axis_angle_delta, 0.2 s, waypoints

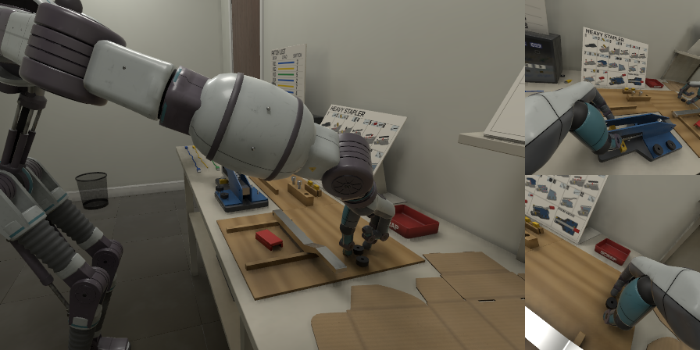R 831 -544 27, -7 20 -98, 94 34 0, 19, tips 21 30 153, 23 86 155, 9 54 93. L 560 -3 103, 11 -69 -71, -99 -16 0, 17, tips 21 -32 153, 23 -84 154, 9 -55 93. Camera 534 -1143 385, 14 95 -30, 99 -14 0

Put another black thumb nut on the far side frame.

right position: 0.0 0.0 0.0; gripper: 1.3; thumb: 0.0 0.6 0.0; index: 0.0 -0.6 0.0; middle: 0.0 0.0 0.0
left position: 0.0 0.0 0.0; gripper: 1.7; thumb: 0.0 0.0 0.0; index: 0.0 0.0 0.0; middle: 0.0 0.0 0.0
